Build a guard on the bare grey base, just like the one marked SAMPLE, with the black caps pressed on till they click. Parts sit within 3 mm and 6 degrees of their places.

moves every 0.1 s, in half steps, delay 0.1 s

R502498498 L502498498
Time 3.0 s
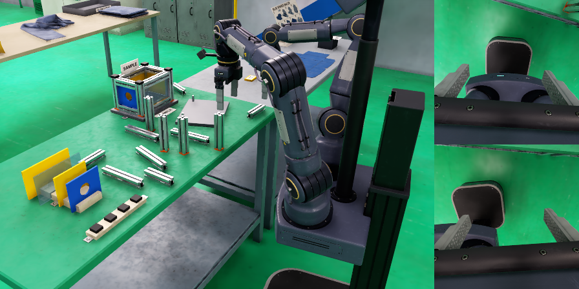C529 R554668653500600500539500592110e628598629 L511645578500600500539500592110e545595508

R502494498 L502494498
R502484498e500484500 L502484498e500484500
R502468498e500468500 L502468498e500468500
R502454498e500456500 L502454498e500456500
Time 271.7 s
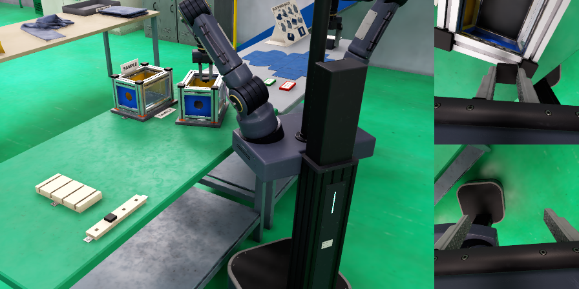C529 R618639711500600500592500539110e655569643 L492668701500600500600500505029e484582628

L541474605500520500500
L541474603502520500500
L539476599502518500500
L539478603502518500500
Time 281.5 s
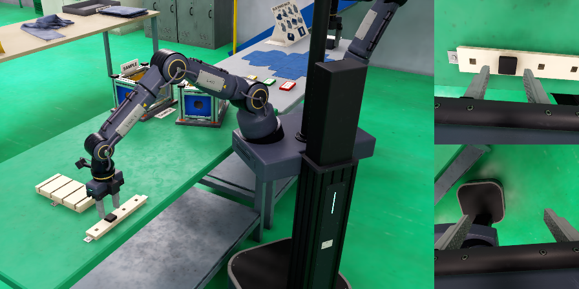C529 R618639711500600500592500539110e655569643 L418713521500600500554500584050e468608559

L504498504
hold
hold
L500512500
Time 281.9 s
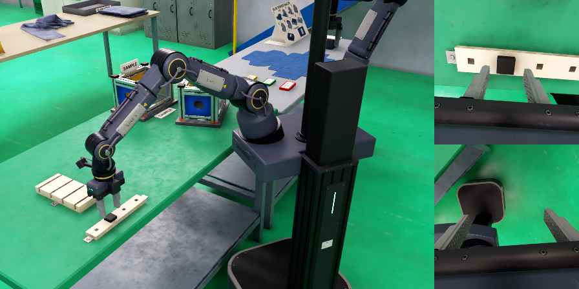C529 R618639711500600500592500539110e655569643 L419713521500600500554500584050e468607560

L498526500
L498532500
L500526500
L502514500
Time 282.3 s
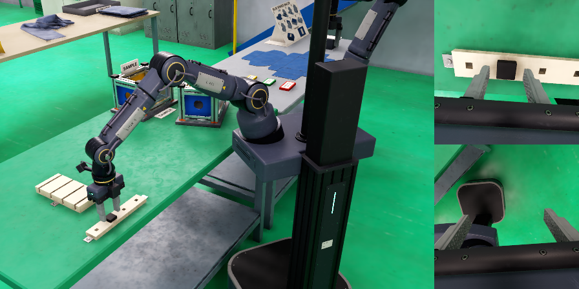C529 R618639711500600500592500539110e655569643 L418718521500600500554500584050e467610559

hold
hold
L500498500500500500470
hold
hold
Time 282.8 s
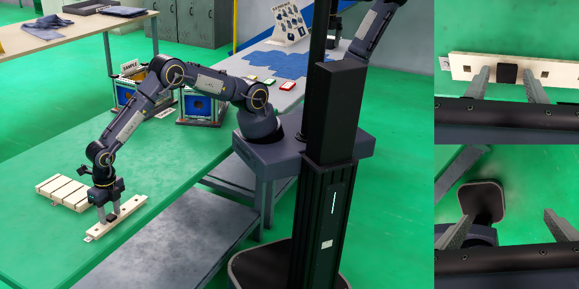C529 R618639711500600500592500539110e655569643 L418720521500600500554500584050e466611559

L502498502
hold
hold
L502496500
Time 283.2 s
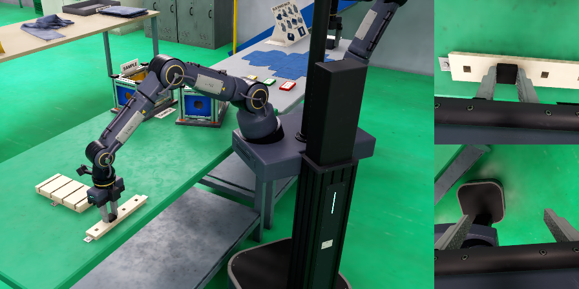C529 R618639711500600500592500539110e655569643 L418720521500600500554500584029e466611559

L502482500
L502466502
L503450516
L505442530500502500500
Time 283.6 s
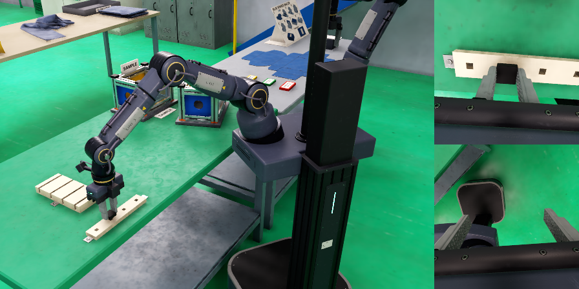C529 R618639711500600500592500539110e655569643 L418715522500600500554500584029e467609559

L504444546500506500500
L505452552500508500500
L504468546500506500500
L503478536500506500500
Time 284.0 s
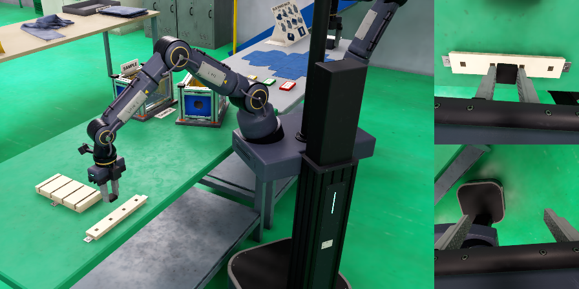C529 R618639711500600500592500539110e655569643 L419705531500600500557500582029e470600565

L504490518
hold
hold
hold
hold
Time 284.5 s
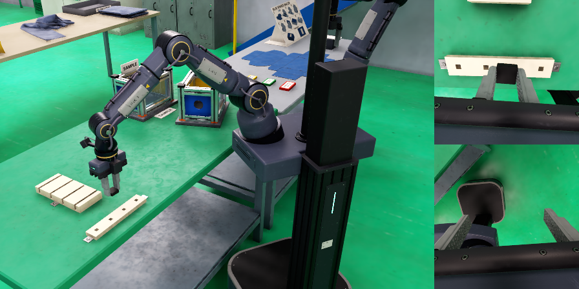C529 R618639711500600500592500539110e655569643 L419703534500600500559500581029e471597568

L504490520500504500500
L504480544500510500500
L504470574500516500500
L508468594500520500500
